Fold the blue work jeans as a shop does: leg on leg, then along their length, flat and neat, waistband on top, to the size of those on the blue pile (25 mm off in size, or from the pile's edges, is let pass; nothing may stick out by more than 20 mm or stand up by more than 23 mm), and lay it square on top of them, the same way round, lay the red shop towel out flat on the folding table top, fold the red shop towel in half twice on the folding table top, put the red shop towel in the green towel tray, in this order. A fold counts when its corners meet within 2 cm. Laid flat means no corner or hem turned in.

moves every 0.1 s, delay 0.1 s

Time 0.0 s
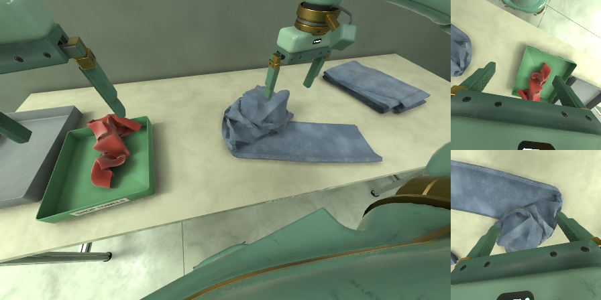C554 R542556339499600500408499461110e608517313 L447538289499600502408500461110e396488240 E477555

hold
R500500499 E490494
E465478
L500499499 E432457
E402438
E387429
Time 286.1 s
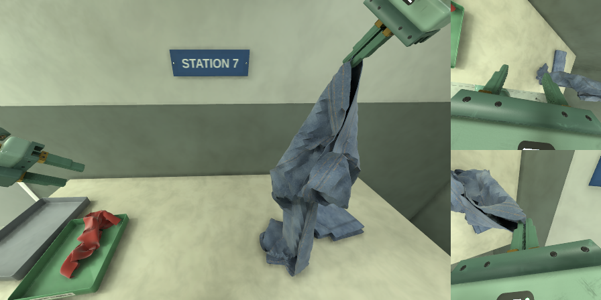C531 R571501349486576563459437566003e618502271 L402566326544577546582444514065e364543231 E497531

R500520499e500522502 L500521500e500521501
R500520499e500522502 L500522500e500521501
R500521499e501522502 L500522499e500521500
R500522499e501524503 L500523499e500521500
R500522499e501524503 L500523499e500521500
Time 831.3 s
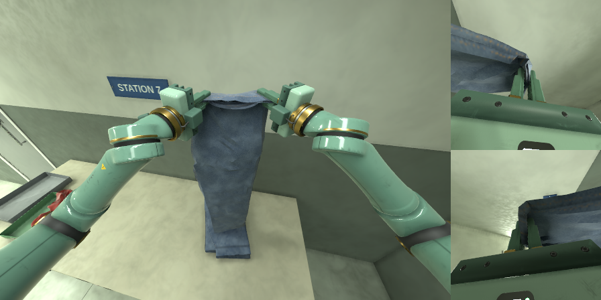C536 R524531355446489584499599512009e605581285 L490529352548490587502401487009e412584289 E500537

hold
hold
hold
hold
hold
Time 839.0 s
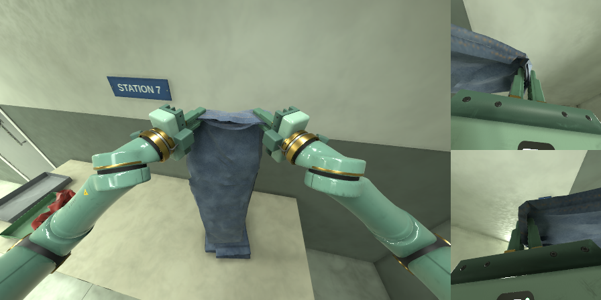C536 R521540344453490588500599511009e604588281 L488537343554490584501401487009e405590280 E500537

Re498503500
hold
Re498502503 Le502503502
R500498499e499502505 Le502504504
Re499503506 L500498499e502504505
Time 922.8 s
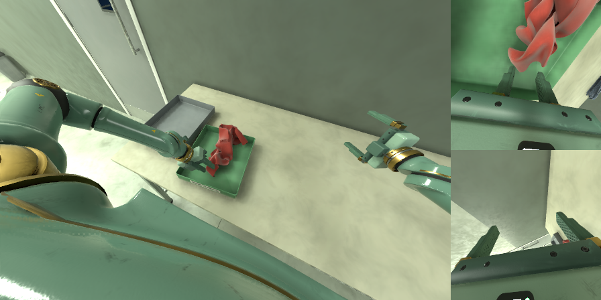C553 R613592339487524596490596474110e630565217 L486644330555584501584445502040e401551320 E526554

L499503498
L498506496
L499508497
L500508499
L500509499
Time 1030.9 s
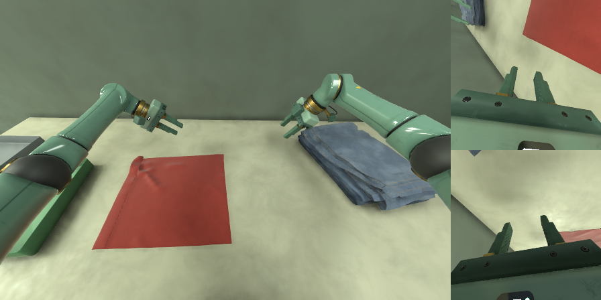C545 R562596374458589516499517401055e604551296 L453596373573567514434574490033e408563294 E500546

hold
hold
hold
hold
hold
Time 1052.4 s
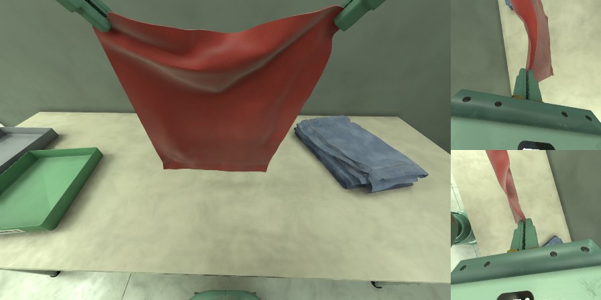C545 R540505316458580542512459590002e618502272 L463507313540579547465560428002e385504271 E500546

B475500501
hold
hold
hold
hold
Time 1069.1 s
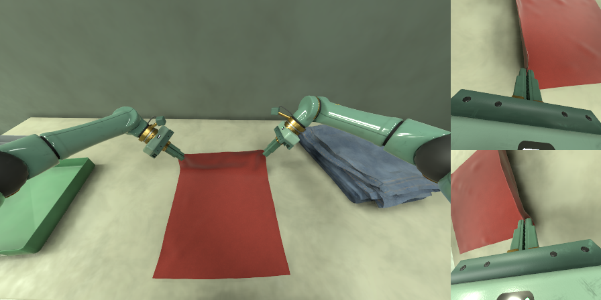C545 R540607352443581486511524596002e602551296 L460610346571569486474508404002e397557289 E500546

R500511511 L499511509e512510506
R501512511 L499510510
R501512511 L500510510
R500512511 L501510510e517510506
R500513511 L501511509
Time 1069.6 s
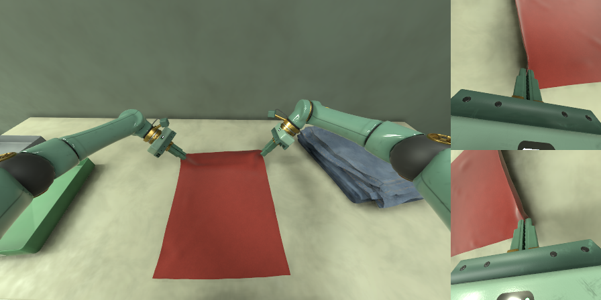C545 R540614358443581486511524596002e594554300 L460616351571569486474508404002e405562293 E500546

R500514510 L500511509
R501514510 L500510510
R501513511 L500509510e522507508
R500512511 L500508509
R499507507 L500505505
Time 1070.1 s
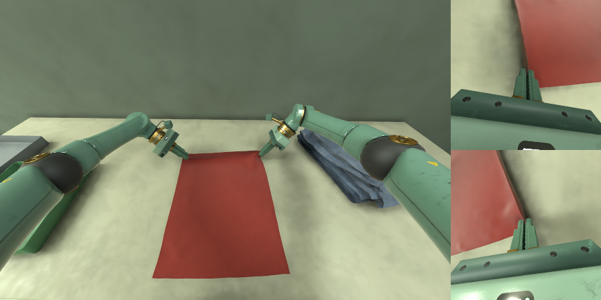C545 R540621364443581486511524596002e580558303 L460622357571569487474508404002e416566297 E500546

hold
hold
hold
hold
hold
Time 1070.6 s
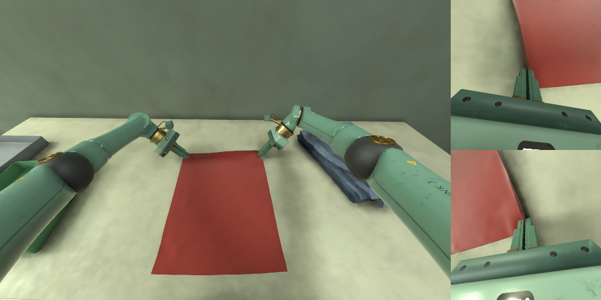C545 R540622365443581486511524596002e579558303 L460623358571569487474508404002e417565297 E500546

R500499500500500500514 L500499500500500500515
R500498500500500500524 L501498500500500500524
R500497501 L500497502e506502502
R501497502500500500514 L499497504500500500514
R501497504 L499497505
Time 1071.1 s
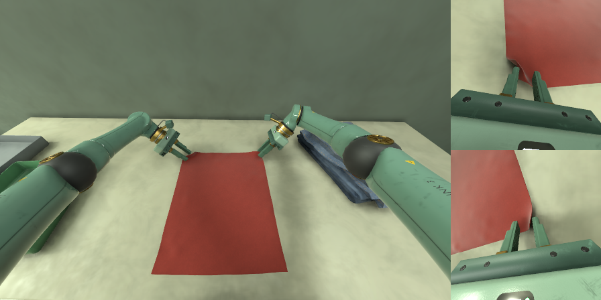C545 R540622366443581486511524596041e577558304 L460622359571569487474508404040e419566298 E500546

R500496504500500500510 L499496506500500500510
R501495503 L497496504
R502495501 L496494503e508497504
R503492500 L494491502
R505488500 L492489500
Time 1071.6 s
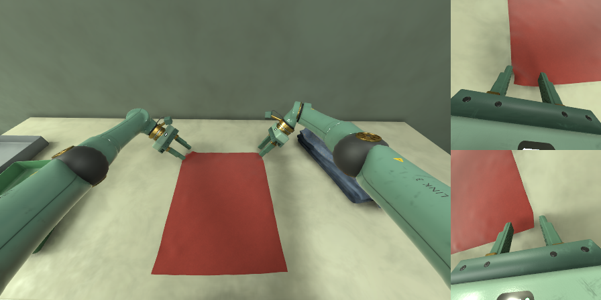C545 R541619367443581486511524596051e574557305 L458619361571569486474507404050e424563300 E500546

R505484498 L491485498
R504481497 L491482496e479503493
R505480496 L492479494
R505479496 L493477492
R503481494 L495479491
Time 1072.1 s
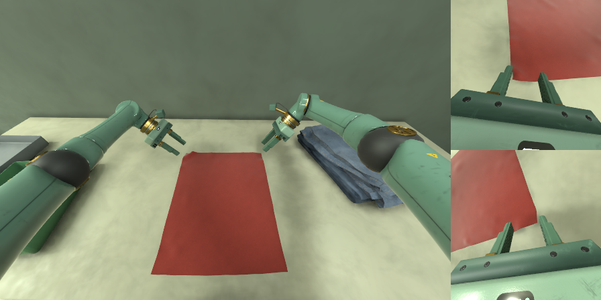C545 R544610366443581486511524596051e585551303 L454610359570570487474508404050e413564296 E500546

R501483494 L497483492
R501487496 L498488496
R500492498 L499493499
R499496499
hold
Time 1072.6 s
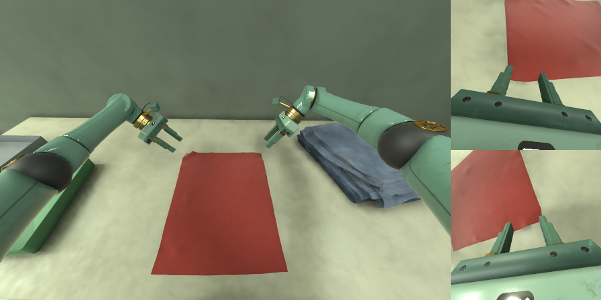C545 R544604364443581486511524596051e590548302 L453604357571569487474508404050e408563294 E500546

L500499499
hold
hold
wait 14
R500499500500502498500 L500500499503506501500
R499500500500503496500 L501501499505511502500
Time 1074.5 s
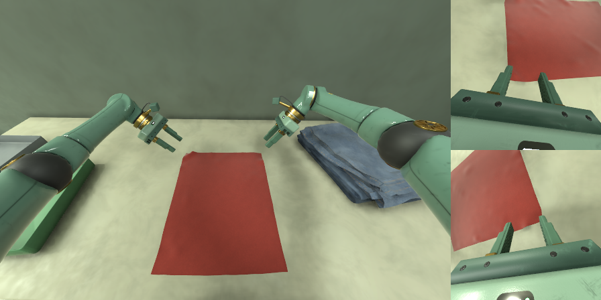C545 R544604365444582487512524596051e590548302 L453604357570570485471509405050e409562295 E500546

R499500500500504496500 L503500499506514502500
R499501500500504496500 L502500500507514503500
R499500500500504495500 L502500500507514503500
R498500500500504495500 L502500499507513503500
R499500500500504495500 L501500499506513502500
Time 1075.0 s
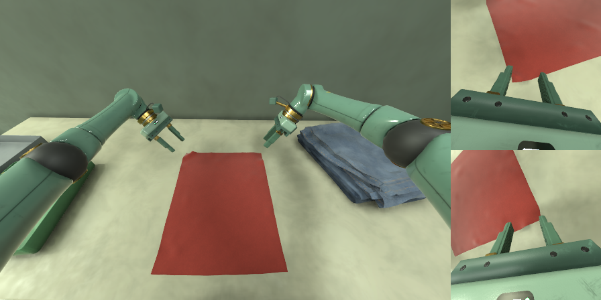C545 R543604365450586490521523595051e591547302 L453605358562575478448518416050e417559299 E500546

R499500499500504496500 L501500499506514502500
R499500500500504496500 L501500499507514503500
R499501500499504495500 L501501499507514503500
R498501499499504495500 L500501499507514502500
R498501499500504496500 L501501500506513503500
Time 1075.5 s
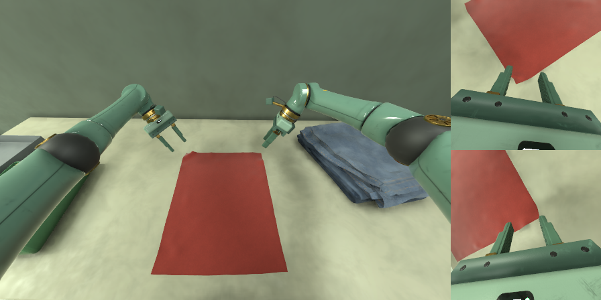C545 R542605365457590493530522593051e591545302 L453606358552581472428524435050e424556302 E500546

R500500500500504496500 L501501500506513503500
R500500500500504495500 L501500500507514503500
R498501500500504495500 L500500500507514502500
R498501500500504495500 L501501500507513502500
R499501500500504496500 L502501501507513503500
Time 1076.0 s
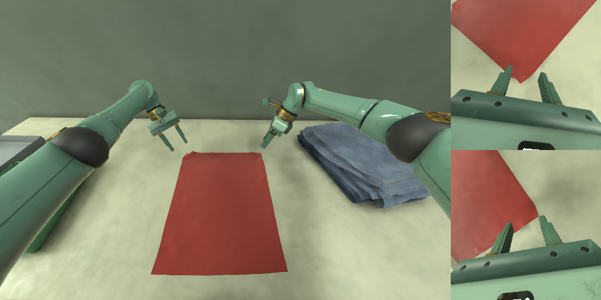C545 R542606365464593496539519590051e590544302 L454606359541586471413527458050e429554304 E500546

R499500500500504496500 L501501501506513503500
R499500500500504495500 L501500501506514502500
R499500500500504495500 L501501500507514502500
R499500500500504495500 L501501501507514503500
R499500499500504496500 L500501501506513503500
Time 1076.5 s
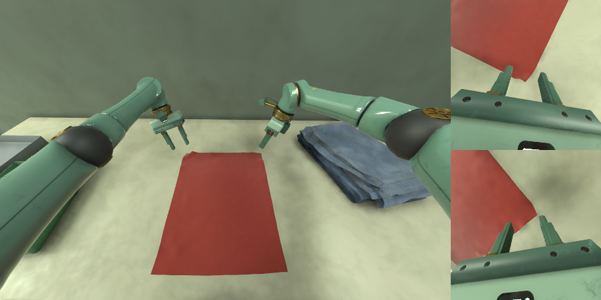C545 R541606365472596498547515587051e589542303 L454607360530591472405526485050e431553304 E500546

R499500499500504496500 L502500501506513502500
R500500500500504495500 L502501500507514502500
R499500500499504495500 L501501501507514502500
R499500500499504495500 L501500502507513502500
R499500500500504496500 L501499502506513502500
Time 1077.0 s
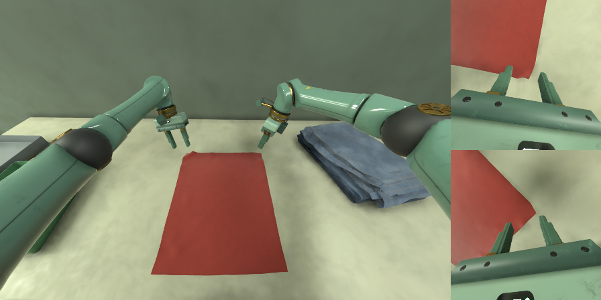C545 R541606365480598499554512583051e586540304 L455607362519596478403523512050e430555303 E500546

R499500500500504496500 L501500502506514503500
R499500499500504495500 L501500502507514503500
R499500499500504495500 L502500501507513502500
R498501499500504495500 L501500501507513502500
R498501499500504496500 L502500501506514502500
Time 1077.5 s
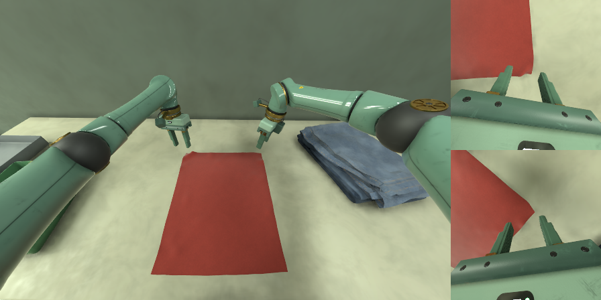C545 R540607365488599500561507579051e583539305 L456607364510598486409515538050e428557303 E500546

R499501500500504496500 L502500501506514503500
R500500499500504495500 L502500501507513503500
R499499499500504495500 L501500501507513502500
R499499499500504495500 L501500502506513502500
R499500500500504495500 L501500502506514502500
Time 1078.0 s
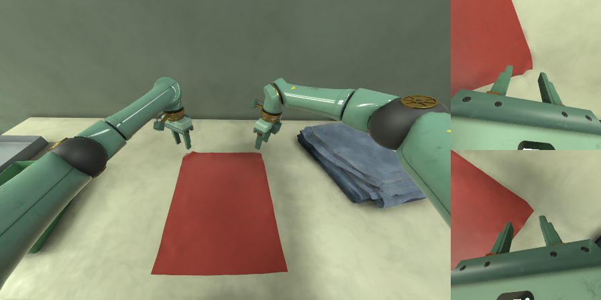C545 R540607365497600501567502574051e580538306 L457607365503600496421505561050e425559302 E500546

R499500500500504496500 L501500502506513502500e494501498
L501500501504508501500
hold
hold
hold
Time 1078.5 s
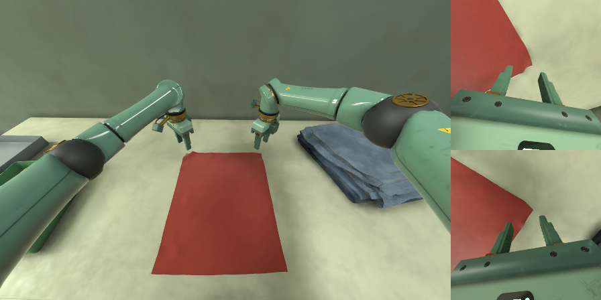C545 R539608365501600501570499571051e577538306 L458608366501600501429500571050e424560301 E500546

R499505499 L501505499
R499511498 L503511498
R499515498 L504514498
R500514498 L504513499
R500513498 L503513499
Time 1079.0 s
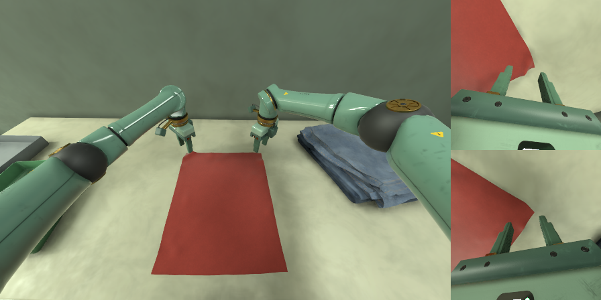C545 R539613365501600500570499572051e577541306 L459613365501600501429500570050e425563300 E500546

R500512499 L502514499
R500513498 L501515500
R501514498 L500514500
R501513499 L500513500
R500513499 L500513500
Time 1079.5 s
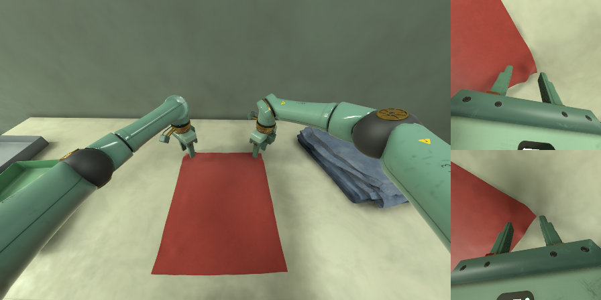C545 R539621364501600501570499572051e576546306 L460621366501600501429500570050e427566300 E500546

R500508499 L499508500
hold
L500499499
hold
hold
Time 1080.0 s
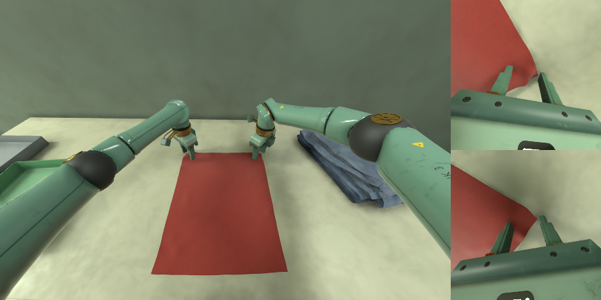C545 R539623364501600501570499572051e576547306 L460623366501600501429500570050e427567299 E500546

hold
R500500500 L500501500
R499501500 L500502500
R499502500 L501502500
R499503500 L501502499
R499503500 L501502499
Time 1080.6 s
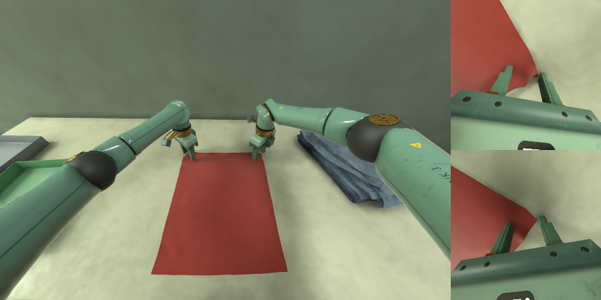C545 R539624365501600501570499571051e575548306 L460624366501600501429500570050e428567299 E500546

R499502499 L500503499
R499502499 L500503499
R500502500 L500503499
R500502500
hold
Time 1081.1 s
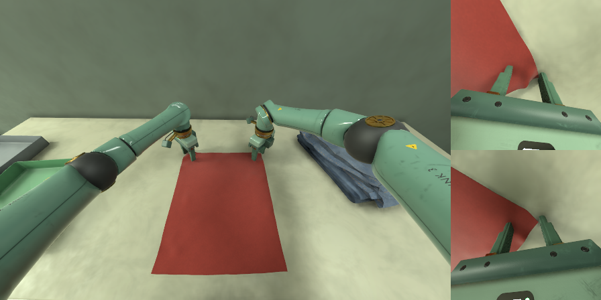C545 R539625365500600501570499572050e574548306 L460625366501600502429500570050e428568300 E500546

hold
R500502498500500499494 L500502498500500500493
R499502497500500499488 L501502497500500500490
R498503496 L502503497500500500490
R498503497500500500494 L502503497500500501490
R498503497 L503502497
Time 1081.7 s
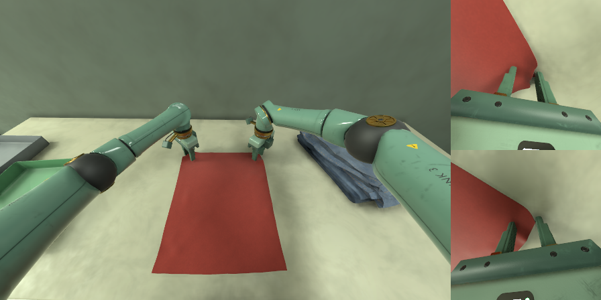C545 R538625364501600500570499572032e575548306 L461625365501600502429499570031e428568299 E500546

R499503497500500500494 L502502497499500500495
R499503496 L502502496
L501502496
R500503498
hold
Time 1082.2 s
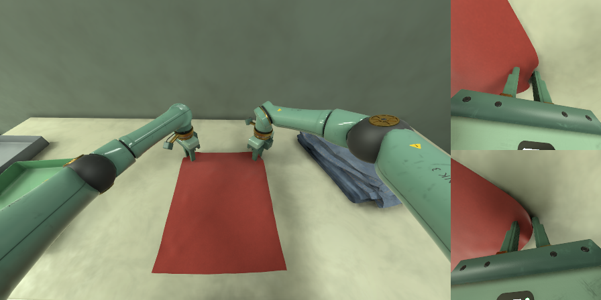C545 R537625363500600500570499572026e576548306 L462625364501600502429500570026e427569299 E500546

hold
hold
R499503498500500499494 L501502499500500500494
R498503497500500499490 L502502498500500500490
R498503497 L502501498
R498503497500500500493 L502501498500500500493
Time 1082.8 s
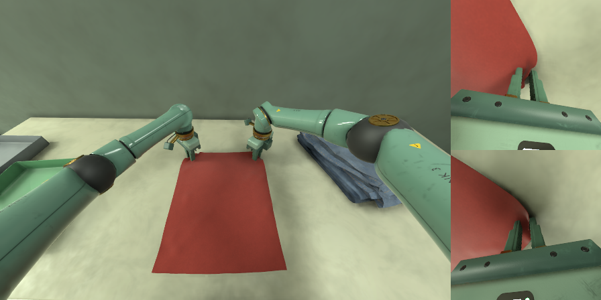C545 R536625362501600501570499572016e576548306 L463625363501600502429500570016e427569299 E500546

R497503496 L503501497
R497503497500500500497 L503501497500500500497
R497503497 L502502497
R498503497 L502502497
R498503497
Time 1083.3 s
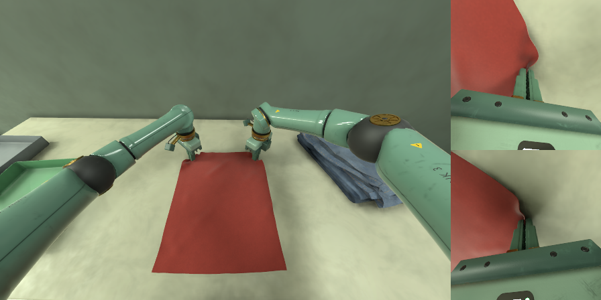C545 R535625361501600501570499572003e576547306 L464625362501600502429499570003e426569298 E500546

L502502498
hold
hold
hold
R499499498502498501500 L500498499501503499500
R499494497504495503500 L500494499504506498500
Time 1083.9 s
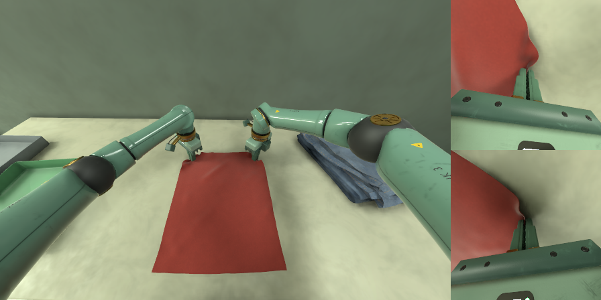C545 R535625360501600501569499572003e577547306 L465625362501600502429499571003e426570298 E500546

R500487496505493504500 L500486497505507497500
R501481495506493503500 L499480495506507497500
R500479491506494503500 L500478492506507497500
R500478488506494503500 L500479488505507497500
R500478487505493503500 L501478487505506497500
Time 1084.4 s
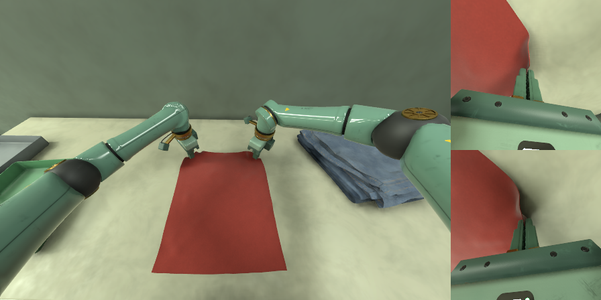C545 R535617357494599511561495579003e589541303 L465617359507599512439495579003e416569295 E500546

R500478487505493503500e520484492 L501478488505507497500
R499479486505493503495 L501479487505507497500
R499479485505493503500 L501480485505507497500
R499480483505493503500 L501481483505507497500
R500480482505493503500 L500481482505507496500
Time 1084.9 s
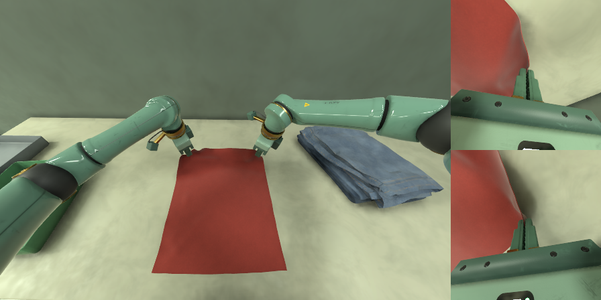C545 R535606350487597520551489586002e600534298 L466605352514597521449489585003e406568291 E500546

R500480482506493503500 L499481482505506496500
R500481482505493503500 L499481482505507497500
R500482483505493503500 L500482482505507497500
R500484482505493503500 L500484482505507497500
R501486481505494503500 L500485481505507497500
